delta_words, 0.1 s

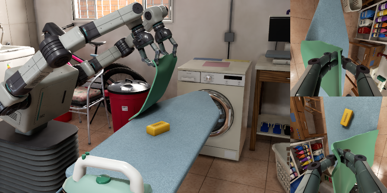R 39 248 1330, 43 88 -18, -81 47 36, 0, tips 0 -6 145, 12 1 146, -12 8 147. L 137 249 1549, 43 88 -19, 81 -47 -36, 0, tips 0 7 146, 12 -9 148, -12 -8 147. Camera 1399, -1 29 96, 100 2 0

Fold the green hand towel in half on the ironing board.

R right 48 down 22 near 23 tipnear 2 tipright 3 open 1t500532477i500476485m500472484 L right 48 down 23 near 22 tipnear 2 tipright 3t500464475i500530483m500528483
